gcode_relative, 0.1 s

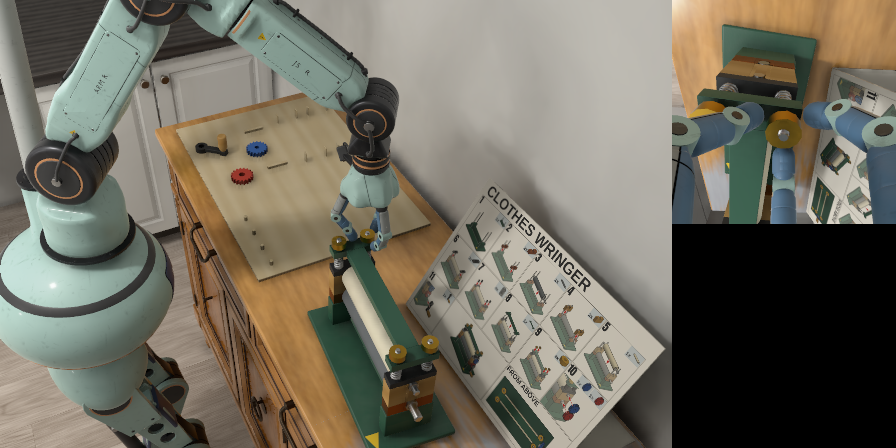R 410 -274 214, 0 0 -100, 88 -47 0, 34, tips 0 -25 146, 21 12 147, -22 12 147. Base. Camera -50 -1070 1061, 33 67 -67, 90 -44 1

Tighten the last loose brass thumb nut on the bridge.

G91 G1 X-0.3 Y0.0 Z0.1 A0.0 B0.0 C12.6 S33.5
